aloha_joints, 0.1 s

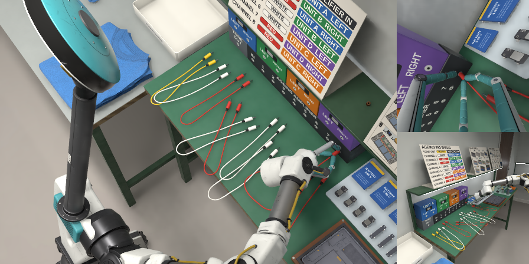R joints -26 135 44 96 -103 39 56, 832 -242 39, 77 3 -64, -64 -3 -77, 17, tips 0 -24 199, 7 7 198, -7 7 198. Torso joints 119. Base. Camera 151 -786 1829, 19 42 -89, 83 -56 -9
[-0.449, 2.348, 0.760, 1.684, -1.791, 0.684, 0.984, 0.09, 0.000, -0.024, 0.199, 0.007, 0.007, 0.198, -0.007, 0.007, 0.198, 0.119, 0.000, 0.000, 0.000]

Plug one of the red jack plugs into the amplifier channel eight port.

[-0.452, 2.329, 0.771, 1.714, -1.836, 0.694, 1.019, 0.09, 0.000, -0.024, 0.200, -0.009, -0.001, 0.192, 0.009, -0.002, 0.192, 0.120, 0.000, 0.000, 0.000]
